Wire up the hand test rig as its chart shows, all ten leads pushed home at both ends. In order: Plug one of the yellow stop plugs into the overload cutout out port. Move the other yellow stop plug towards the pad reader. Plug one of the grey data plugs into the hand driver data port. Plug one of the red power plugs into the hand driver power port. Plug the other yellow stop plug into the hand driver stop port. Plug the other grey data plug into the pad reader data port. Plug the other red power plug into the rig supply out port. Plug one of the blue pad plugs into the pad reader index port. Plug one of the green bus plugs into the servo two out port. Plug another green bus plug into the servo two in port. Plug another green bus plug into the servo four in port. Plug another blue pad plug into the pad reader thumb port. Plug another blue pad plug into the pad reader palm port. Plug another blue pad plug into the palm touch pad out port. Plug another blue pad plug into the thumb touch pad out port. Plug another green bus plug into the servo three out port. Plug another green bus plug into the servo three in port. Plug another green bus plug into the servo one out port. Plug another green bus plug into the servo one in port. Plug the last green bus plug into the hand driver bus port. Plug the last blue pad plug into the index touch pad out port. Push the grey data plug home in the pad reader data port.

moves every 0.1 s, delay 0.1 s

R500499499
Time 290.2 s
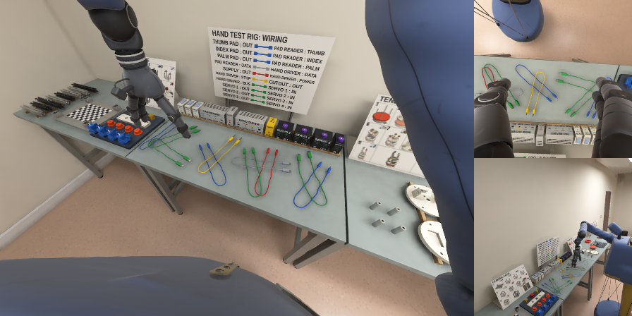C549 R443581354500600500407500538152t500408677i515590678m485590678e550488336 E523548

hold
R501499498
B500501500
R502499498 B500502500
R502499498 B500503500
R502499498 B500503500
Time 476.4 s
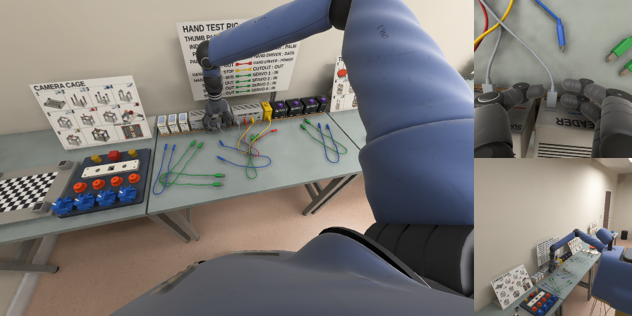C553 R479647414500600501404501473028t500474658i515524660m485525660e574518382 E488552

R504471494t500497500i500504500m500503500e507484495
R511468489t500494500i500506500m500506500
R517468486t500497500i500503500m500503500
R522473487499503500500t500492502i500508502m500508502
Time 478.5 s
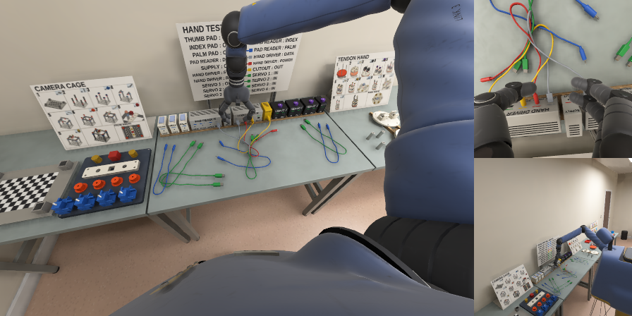C553 R505627407500600501400500502059t500459667i515541669m485541669e601508374 E488552

R530498497500516500500t500496507i500504507m500504507
R530497497500516499500t500500501i500502503m500502503
R531498497499515499500t500495504i500505504m500505504e524499489
R530499497500515500500t500497503i500502503m500502503e521489486
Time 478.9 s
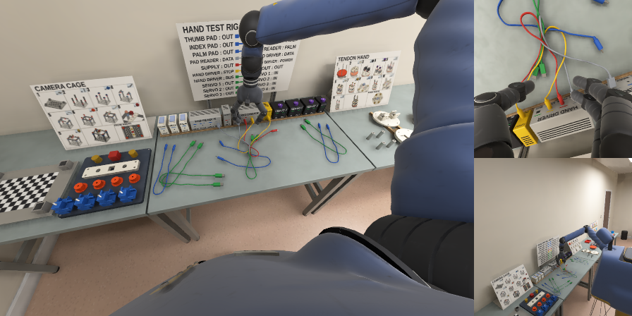C553 R519627406500600500404500527068t500455674i515545676m485546676e614510369 E488552

R530498498500516500500t500493502i500505502m500505502
R529498498500516500500t500497501i500502501m500502501e523501488
R531499499500516500500t500494500i500505500m500505500
R531499499500516499500t500496500
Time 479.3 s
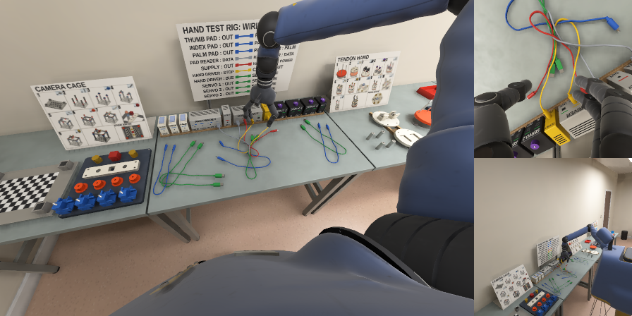C553 R532627406500600500413500549079t500448676i515550678m485550678e625508363 E488552

R531500498500516499500t500494500i500506500m500506500
R531500498500516500500t500497500i500504500m500504500e525507486
R532502498500515500500t500495500i500506500m500506500
R531505500500515500500i500504500m500504500
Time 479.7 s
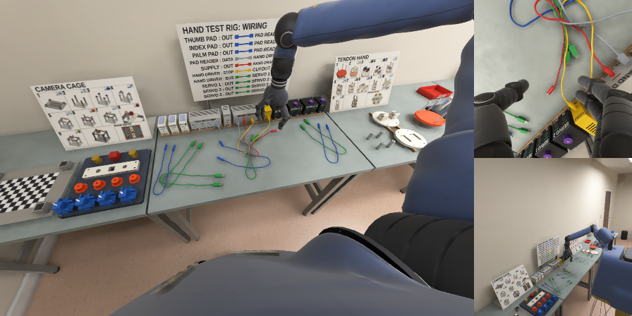C553 R547628406500600500428500569091t500443677i515556678m485556678e636511357 E488552

R532512502500515499500t500493500i500507500m500507500
R531518505500514499500t500496500i500503500m500503500
R527524505500512500500t500494500i500506500m500506500e515517493
R522528504500509500500
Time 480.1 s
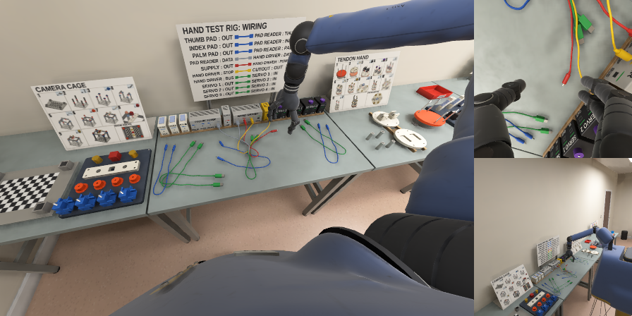C553 R562637408500600500446500584104t500436677i515562678m485562678e648518351 E488552

R512528502500505499500
R503527499
R499520499501500500500
R499511499e500506501
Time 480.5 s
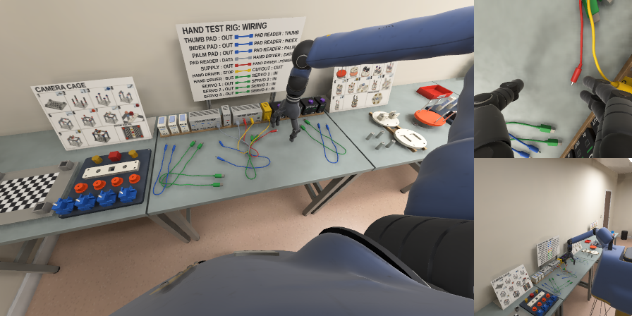C553 R565648408500600499450501587110t500433677i515565678m485565678e648523352 E488552

R500504499
hold
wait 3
R498498499
hold
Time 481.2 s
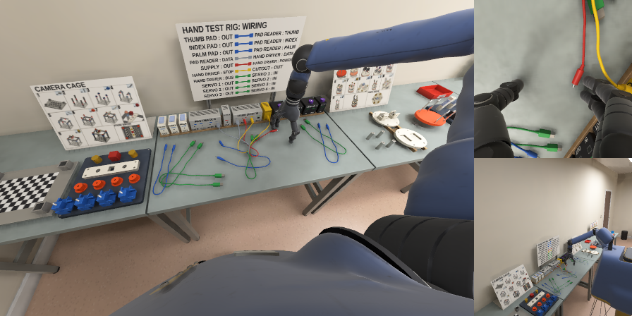C553 R565650409500600500450500587110t500433677i515565678m485565678e648524352 E488552

hold
hold
R500498497
R501498494
R503498491
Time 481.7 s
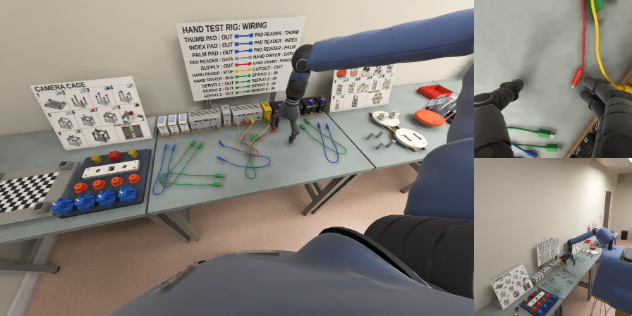C553 R565650408500600500450500587110t500433677i515565678m485565678e648524352 E488552

R505499488
R506499486
R506499486
R505499486
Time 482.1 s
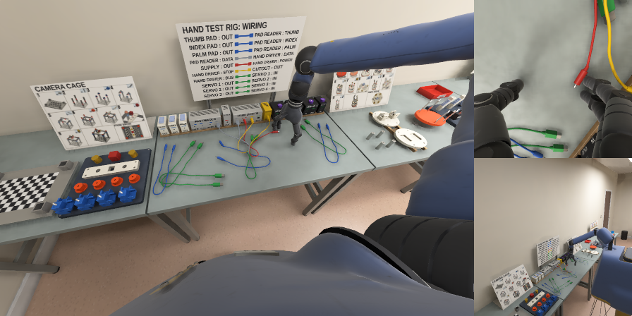C553 R567650404500600500450500587110t500433677i515566678m485565678e652525349 E488552

R505499486
R505499486e507501493
R505499487
R504498490
